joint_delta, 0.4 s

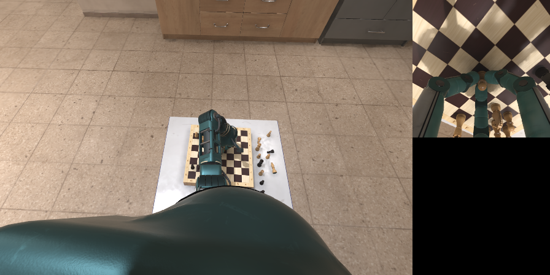R joints -20 24 70 -40 -89 -96, 517 88 469, 0 0 -100, -44 90 0, 9, tips 0 -12 153, 13 7 152, -10 6 152. Torso joints 385. Camera 94 23 1264, 48 17 -86, 34 -94 0

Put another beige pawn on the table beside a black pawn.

R500500500500500500491t500508497i491494495m510495495
